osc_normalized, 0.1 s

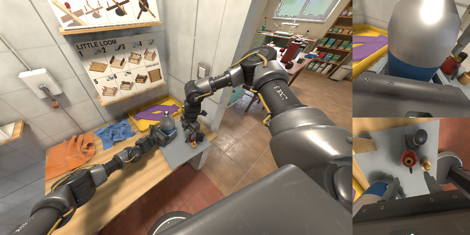R 499 -259 109, 0 0 -100, -97 -26 0, 64. L 616 -175 65, 46 -87 -17, -89 -46 0, 92. Base. Head -22 45. Camera 126 -31 670, 66 -26 -70, -37 -93 0

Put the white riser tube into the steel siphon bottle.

[0.008, -0.038, 0.001, 0.002, 0.001, 0.037, -0.16, 0.000, 0.000, 0.000, 0.000, 0.000, 0.000, -0.45, 0.000, 0.000, 0.000, 0.000, 0.000]
